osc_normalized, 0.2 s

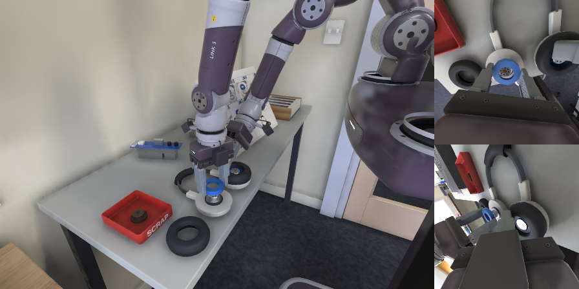R 430 -7 64, 18 71 -69, -16 -67 -73, 0. L 423 97 67, 0 0 -100, -55 -84 0, 55. Base. Camera 225 520 412, 36 -82 -45, -92 -39 -1

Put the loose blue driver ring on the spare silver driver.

[0.000, 0.000, 0.000, 0.000, 0.000, 0.000, 1.00, -0.027, 0.025, -0.032, 0.005, 0.008, 0.097, 0.03, 0.000, 0.000, 0.000]
